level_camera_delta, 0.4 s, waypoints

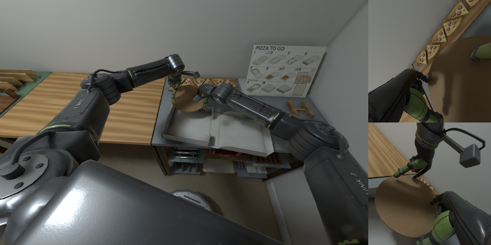R 95 501 513, -7 97 23, -29 -24 93, 57, tips 15 -2 124, 15 96 125, 6 44 74, -10 40 66, -22 39 60. L -54 503 580, -23 96 -14, -12 -17 -98, 57, tips 15 2 125, 15 -96 125, 6 -44 74, -10 -40 66, -21 -39 60. Base. Head 21 54. Camera 1434, 0 81 58, 100 0 0

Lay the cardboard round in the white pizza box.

R498500491501500500485t501505501i501500500m500499500r500500500l500500500 L502500492500501500499t500500500i501503501m500500500r500500499l500500500 B500500500
